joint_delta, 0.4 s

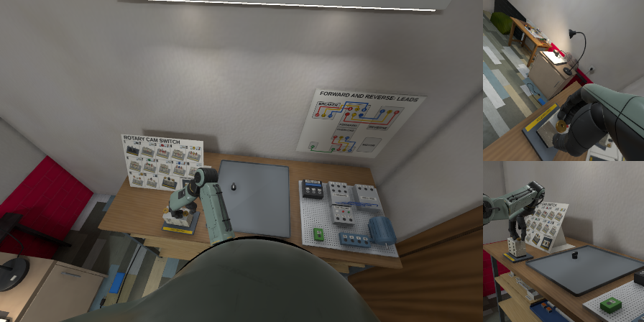R joints -30 9 94 37 -95 -75, 401 332 111, 0 1 -100, -36 93 1, 30, tips 19 31 149, 31 81 150, 8 80 150, -13 48 80. Torso joints 843. Base. Camera 103 15 952, 60 13 -79, 21 -98 0

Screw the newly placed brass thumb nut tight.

R493547435511428381501t500500500i500501500m500502500r500500500 B500500500
